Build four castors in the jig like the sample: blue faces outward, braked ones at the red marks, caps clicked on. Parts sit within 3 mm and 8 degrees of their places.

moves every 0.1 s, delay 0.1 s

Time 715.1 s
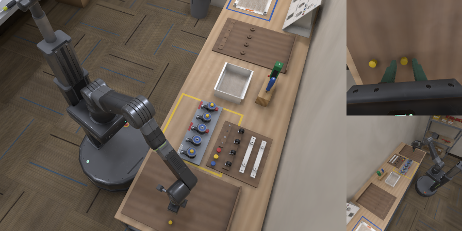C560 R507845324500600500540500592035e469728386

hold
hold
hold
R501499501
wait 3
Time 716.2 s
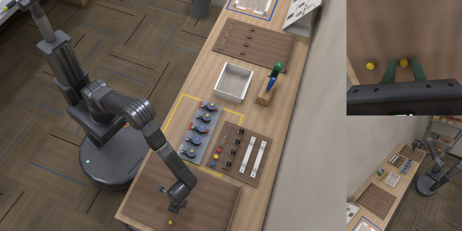C560 R507849324500600500540500592035e470730384

R500505500
hold
hold
R500499500500500500472
hold
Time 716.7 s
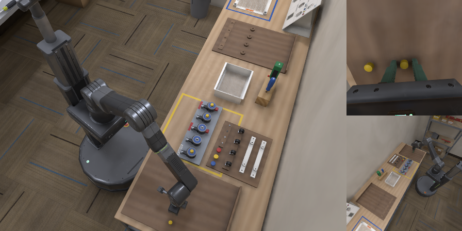C560 R507850324500600500540500592035e470731384

hold
hold
hold
hold
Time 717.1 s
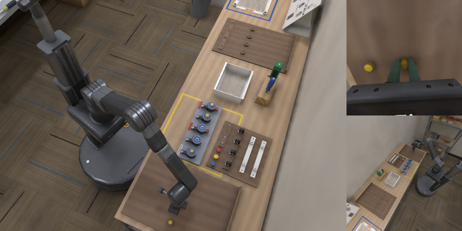C560 R507850323500600500540500592017e470732384

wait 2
R500492501
R500484501
R502471504
R504462509
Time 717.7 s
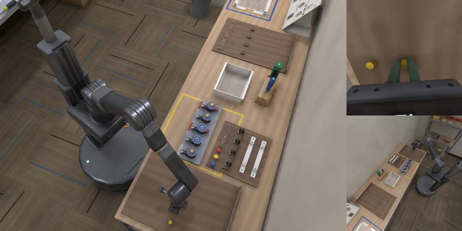C560 R507846324500600500540500592017e469728386

R507459520
R510464531
R514474540
R517485544
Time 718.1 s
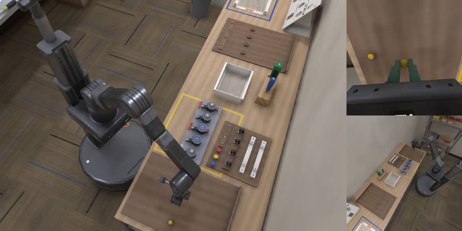C560 R511830334500600499540500592017e467716397

R517493548
R515497550
R516499551
R517500551
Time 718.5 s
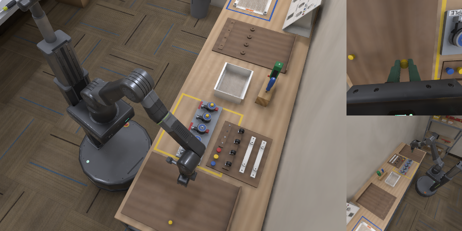C560 R519827355500600499540501592017e469710409

R518499551
R518499552
R518499551
R518499550
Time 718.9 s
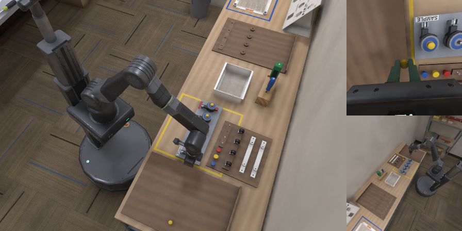C560 R527827378500600499540501592017e471707422

R516499550
R515498550
R515498550
R516499549
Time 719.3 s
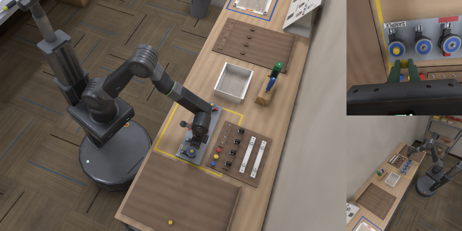C560 R534827400500600499540501592017e473706434

R516502548
R515505547
R512512540
R507518530
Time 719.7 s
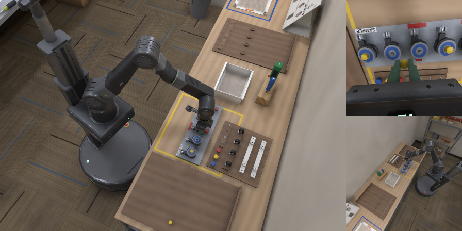C560 R541828421500600499540501592017e477708444

R502517516
R499512505
R498506500
hold
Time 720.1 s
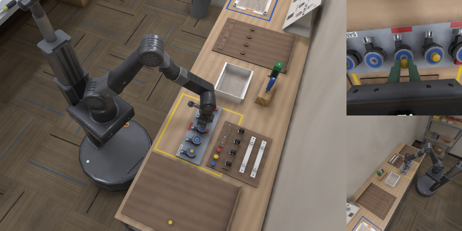C560 R543835427500600500540500592017e480711446

hold
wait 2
R499499499
R498499498
hold
